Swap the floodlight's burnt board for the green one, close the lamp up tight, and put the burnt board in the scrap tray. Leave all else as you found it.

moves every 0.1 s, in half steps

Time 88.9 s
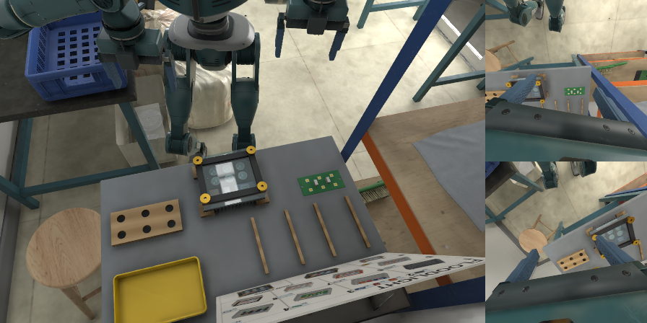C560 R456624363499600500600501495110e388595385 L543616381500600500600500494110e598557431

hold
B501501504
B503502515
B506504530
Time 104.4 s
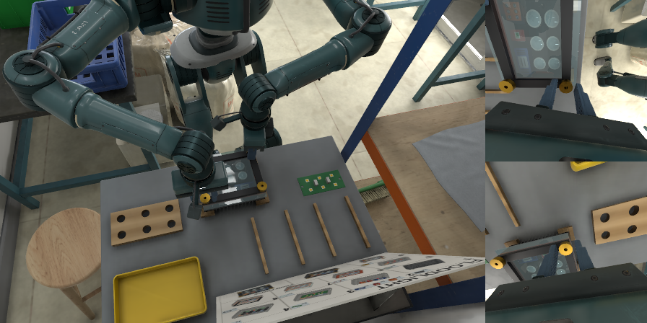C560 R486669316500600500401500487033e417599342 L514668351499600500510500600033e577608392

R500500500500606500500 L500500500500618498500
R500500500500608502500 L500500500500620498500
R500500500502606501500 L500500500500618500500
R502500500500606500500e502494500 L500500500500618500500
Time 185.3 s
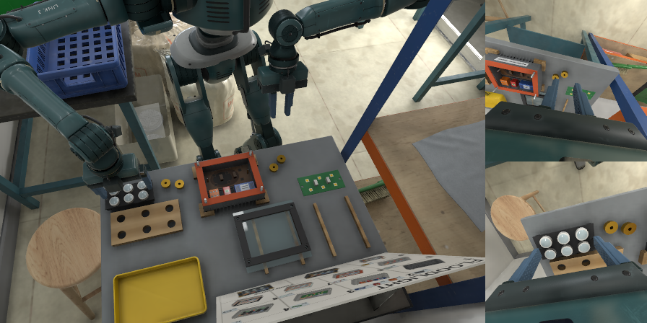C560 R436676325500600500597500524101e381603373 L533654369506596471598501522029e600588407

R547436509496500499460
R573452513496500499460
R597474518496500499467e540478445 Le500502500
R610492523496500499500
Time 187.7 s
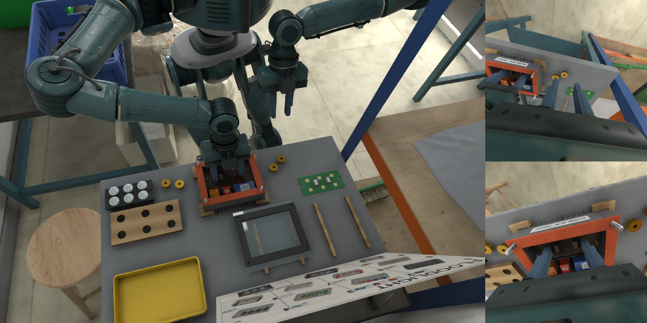C560 R499680337503599487597500525056e426600339 L533654369506596471598501522029e601589407

R500512500
hold
hold
R500500500500500500495
hold
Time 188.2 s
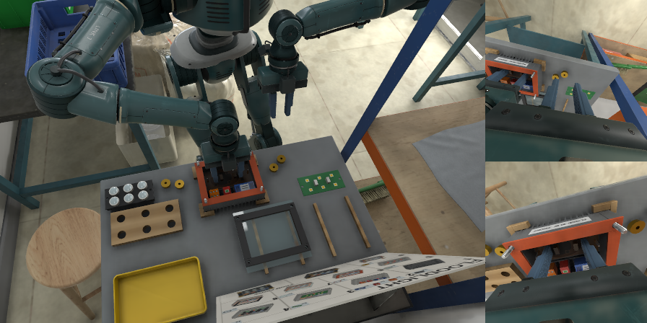C560 R499681337503599487597500525056e427601339 L533654369506596471598501522029e601589407

hold
R500500500500500500495
hold
R500500500500500500495
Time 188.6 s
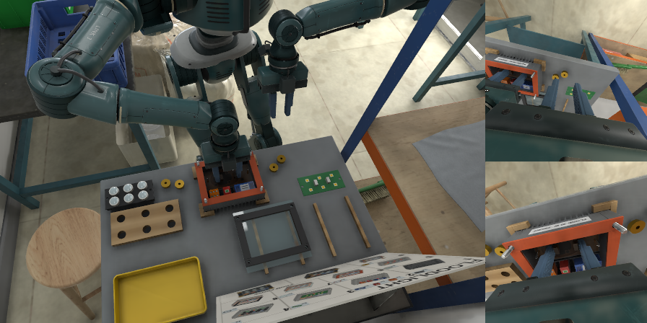C560 R499681337503599487597500525046e427601339 L533654369506596471598501522029e601589407

hold
R500500500500500500495
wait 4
R500492500
R500480500
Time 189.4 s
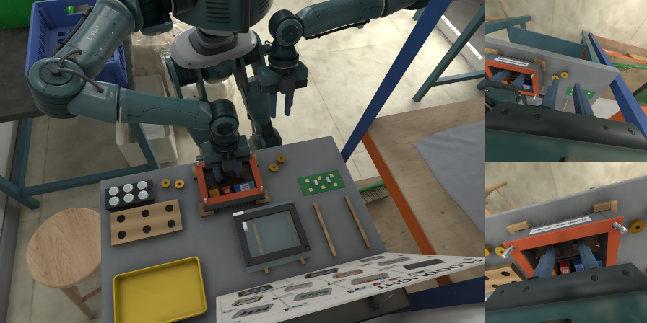C560 R499680337503599487597500525043e426600339 L533654369506596471598501522029e601589407

R500464500
R498450499
R494442491
R489442478
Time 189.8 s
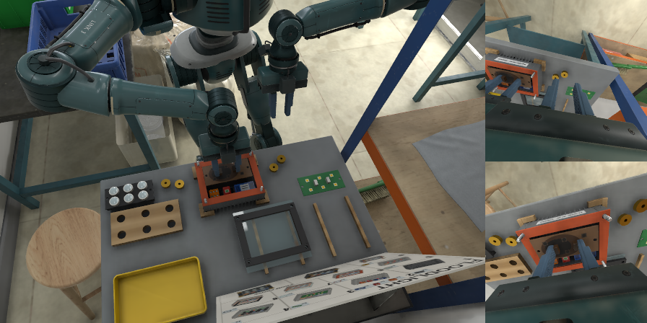C560 R499670336503599486597500525043e424596340 L533654369506596471598501522029e601589407

R476458450e470480511
R463476423e468486514
R454488402
R450496395
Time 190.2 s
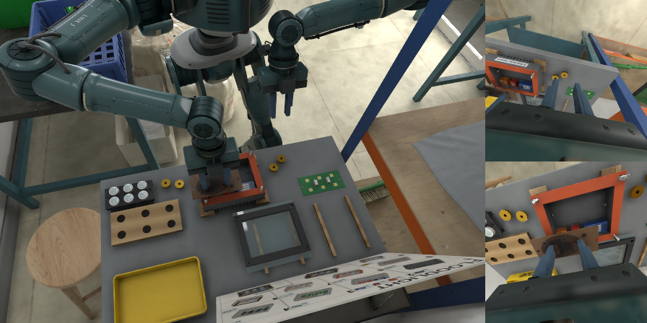C560 R491664321503599487597500525043e417594343 L533654369506596471598501522029e601589407

R447498393
R447500393
R447500391
R447502391500500498500
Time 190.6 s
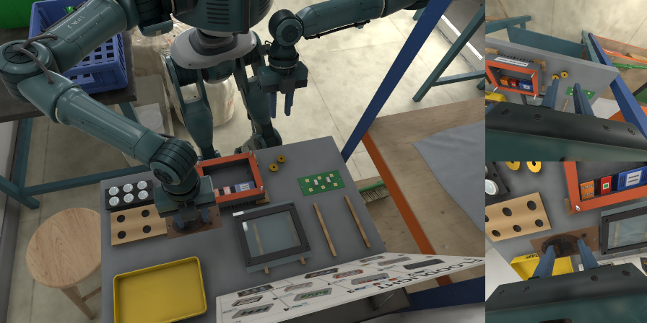C560 R480663297503599487597500525043e415596344 L533654369506596471598501522029e601589407

R449502393
R452504394e534506486
R457520406
R463542423
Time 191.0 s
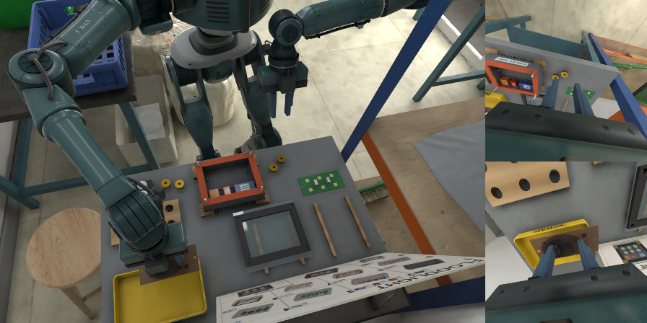C560 R469665274504599488597499525043e422598341 L533654369506596471598501522029e601588407

R474570445
R485582464
R493572481
R498550490
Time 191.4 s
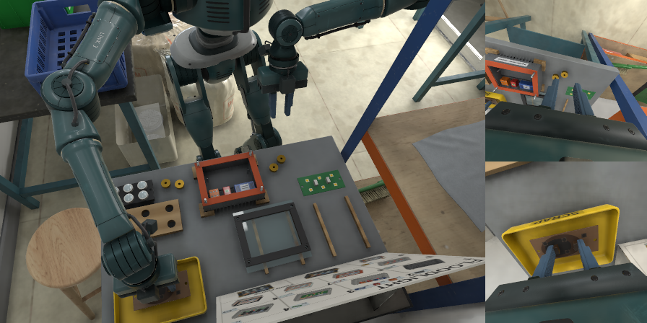C560 R464680266504599487597500525043e430607338 L533654369506596471598501522029e601588407

R501528496
R502512500
hold
hold
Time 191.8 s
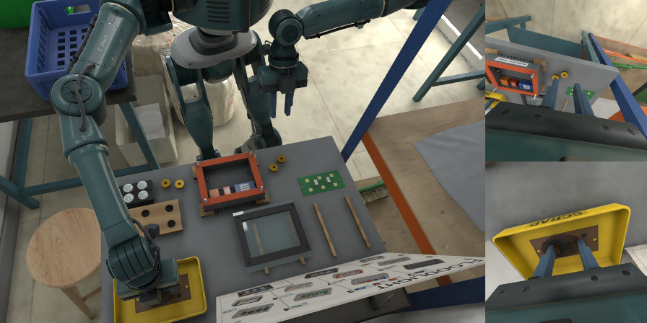C560 R464684265503599487597500525043e432609338 L533654369506596471598501522029e601588407

R500502502500500498490
R500500502500500498514
hold
hold
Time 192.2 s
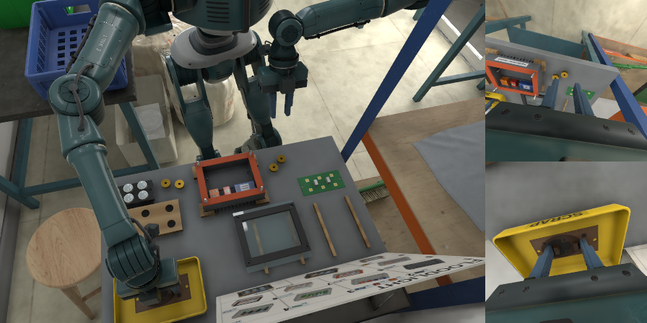C560 R464684265503599486597500525056e431609338 L533654369506596471598501522029e601588407

hold
hold
R500492500
R500482500
R502468501
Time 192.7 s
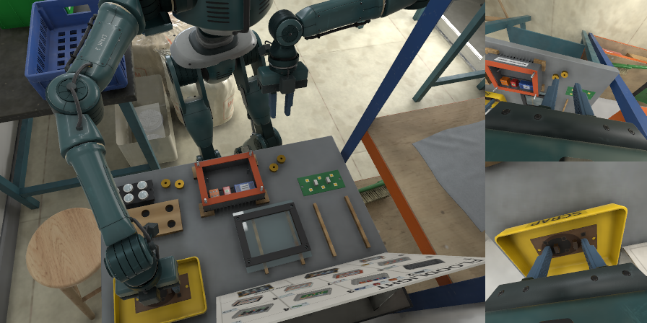C560 R464682265504599487597500525057e430608338 L533654369506596471598501522029e601588407

R504454501
R510440508502500501500
R523434517
R545446534502500501500
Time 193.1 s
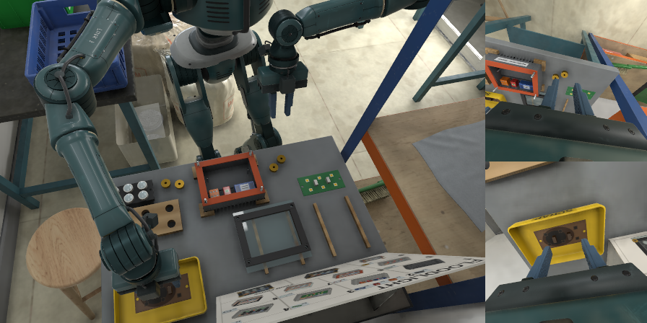C560 R467670267503599487597500525057e428602339 L533654369506596471598501522029e601588407

R567466548504500501500
R582484558e514480497
R589494563504498501500e522482497
R590500567
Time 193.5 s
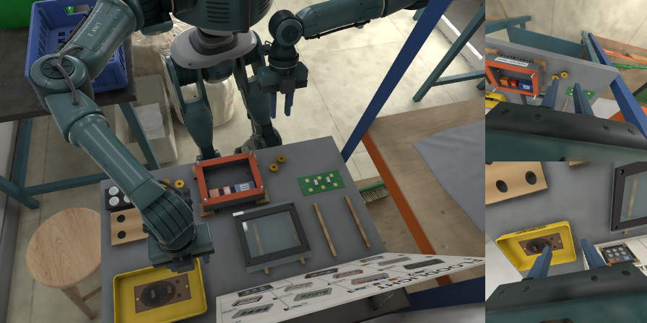C560 R481665277503599489597500525057e430598338 L533654369506596471598501522029e601589407

R590502567504500501500
R590500565
R592498566504500501500
R593498568
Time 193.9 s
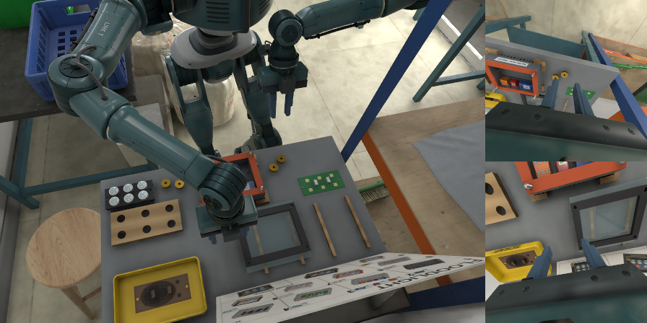C560 R504665294502600492597500525057e439596337 L533654369506596471598501522029e601589407

R592500566504500499500
R592502564504500499500e564492501
R590500565504498501500
R590498567504498501500
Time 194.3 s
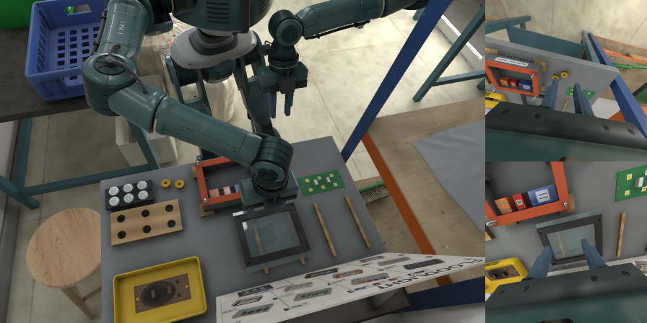C560 R524665308501600494597500525057e454595337 L533654369506596471598501522029e600589407

R590500565504500501500
R590502565504500501500
R592500566
R590500567504500499500
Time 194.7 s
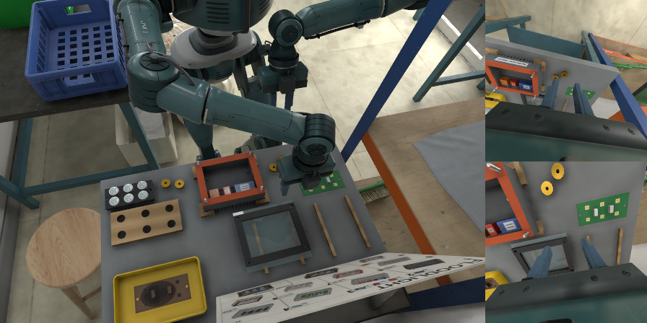C560 R544665322501600497597500526057e471596340 L533654369506596471598501522029e600589407

R588504565504500501500
R575516556
R562528545502500500500
R540534527
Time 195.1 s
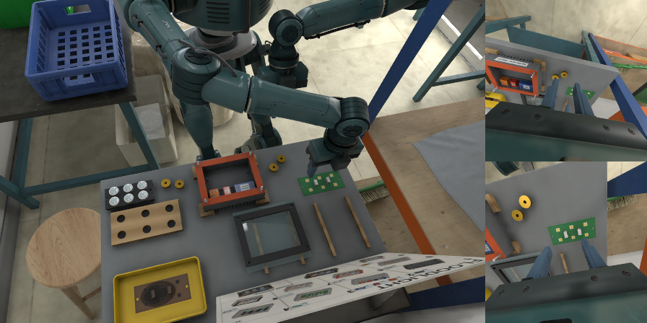C560 R561668335500600499597500525057e487600348 L533654369506596471598501522029e600589407

R520530514502500500500
R507518504
hold
hold
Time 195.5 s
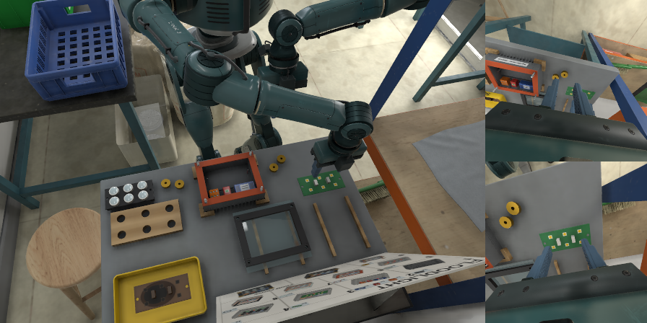C560 R564672337500600500597500525057e491603350 L533654369506596471598501522029e600589407

hold
R500500498
hold
hold
hold
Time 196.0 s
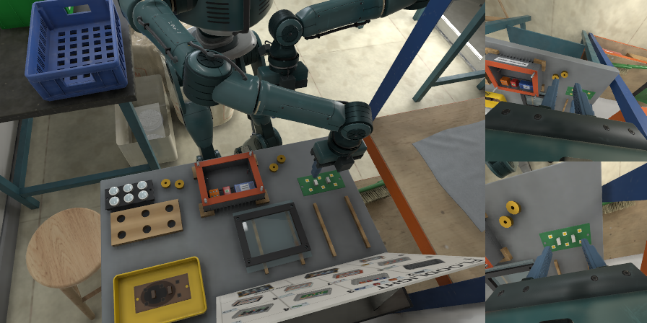C560 R564672337500600500597500525057e491603350 L533654369506596471598501522029e601589407

R500510498
R499520494500502500500
R498534492
R500544492500502500500
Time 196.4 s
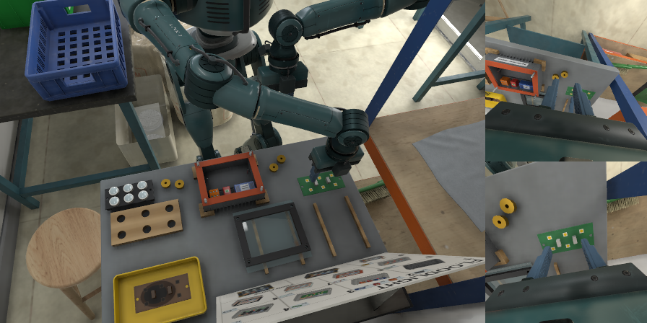C560 R563678335500600500597500524057e491606350 L533654369506596471598501522029e601589407

R501544496
R500534498
R500522500
R500512500
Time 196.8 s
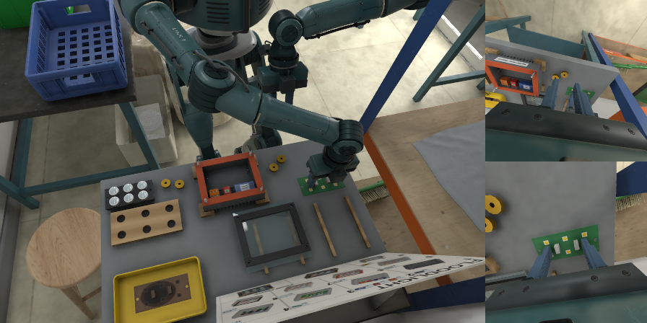C560 R563684335500600500597500524057e492610351 L533654369506596471598501522029e601589407

hold
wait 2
R500500502
R501500504500500500495
hold
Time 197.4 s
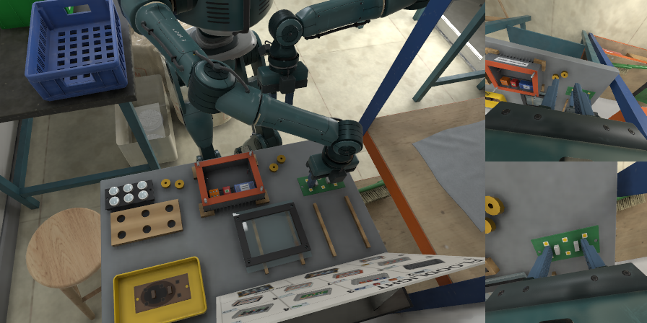C560 R563685335500600500597500524052e492611351 L533654369506596471598501522029e601589407

R500500502500500500495
hold
R500500500500500500495
hold
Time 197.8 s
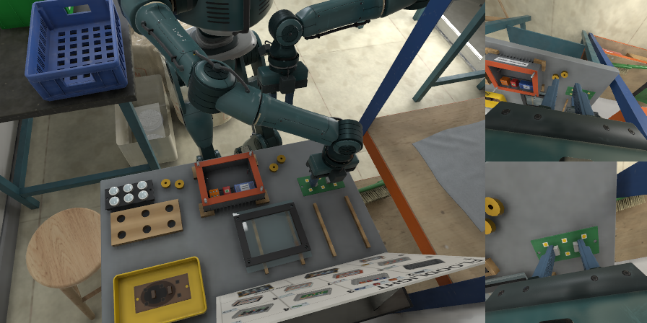C560 R563685336500600500597500524044e492611351 L533654369506596471598501522029e601589407

R500500500500500500495
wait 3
R500490500
R498478500
R492452500
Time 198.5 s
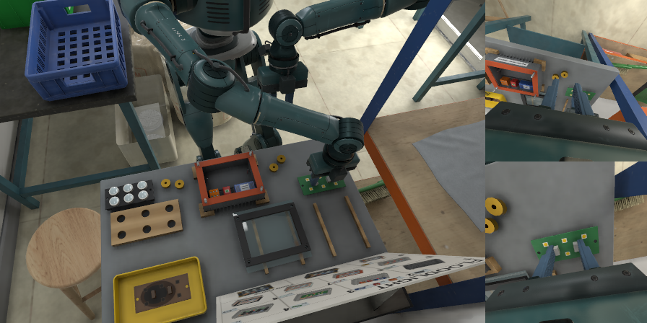C560 R563683336500600500597500524043e492609351 L533654369506596471598501522029e601589407

R482430500
R463424501
R443434502
R418458501e414458461
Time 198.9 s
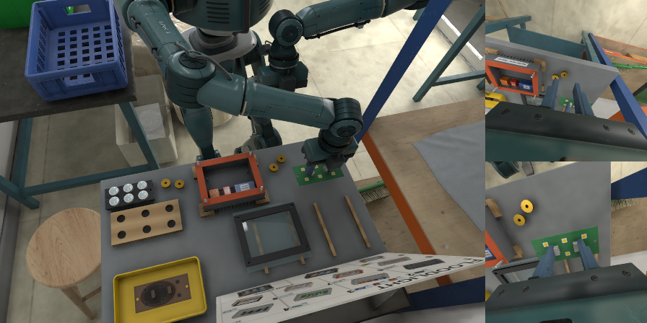C560 R556668336500600500597500524043e481599344 L533654369506596471598501522029e601589407

R398482502e398464463
R387496503
R387502503
R385502501500498502500
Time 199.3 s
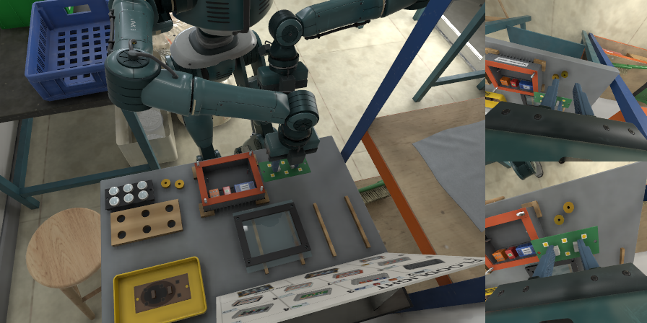C560 R532665336501600500597499524043e458593338 L533654369506596471598501522029e601589407

R385502503
R387504503
R393508501
R412516501
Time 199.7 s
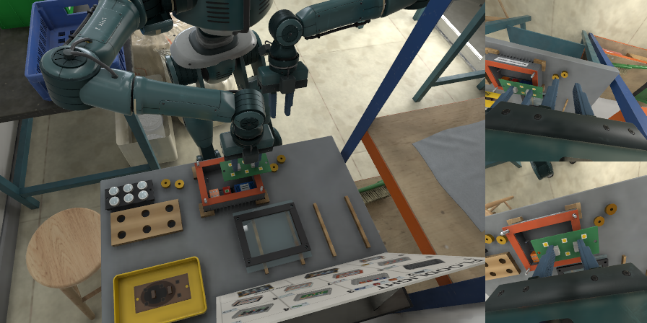C560 R508666337500600500597500525043e434593338 L533654369506596471598501522029e601589407

R438526501
R467526502e477502506
R488520501e494500501
hold
